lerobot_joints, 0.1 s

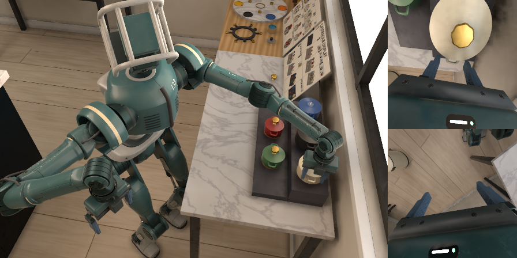R joints 52 92 -19 126 -68 115 -140, 275 -381 324, 0 0 -100, 0 100 0, 110. L joints 84 14 -72 32 73 -94 -52, 647 224 159, 0 0 -100, 93 38 0, 56. Torso joints 405. Base. Camera 737 -598 1216, -41 52 -75, 78 63 1
{"right_j1.pos": 52.4, "right_j2.pos": 92.2, "right_j3.pos": -19.4, "right_j4.pos": 126.2, "right_j5.pos": -67.8, "right_j6.pos": 115.2, "right_j7.pos": -140.1, "right_grip.pos": 100, "left_j1.pos": 83.9, "left_j2.pos": 14.3, "left_j3.pos": -71.7, "left_j4.pos": 31.6, "left_j5.pos": 72.6, "left_j6.pos": -93.8, "left_j7.pos": -51.9, "left_grip.pos": 51, "t1.pos": 404.7, "forward.pos": 0.0, "left.pos": 0.0, "turn_left.pos": 0.0}

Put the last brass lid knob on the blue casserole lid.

{"right_j1.pos": 52.4, "right_j2.pos": 92.3, "right_j3.pos": -19.4, "right_j4.pos": 126.2, "right_j5.pos": -67.8, "right_j6.pos": 115.1, "right_j7.pos": -140.2, "right_grip.pos": 100, "left_j1.pos": 83.3, "left_j2.pos": 14.1, "left_j3.pos": -71.6, "left_j4.pos": 31.6, "left_j5.pos": 72.4, "left_j6.pos": -93.1, "left_j7.pos": -51.9, "left_grip.pos": 51, "t1.pos": 404.7, "forward.pos": -0.1, "left.pos": -0.2, "turn_left.pos": 0.0}
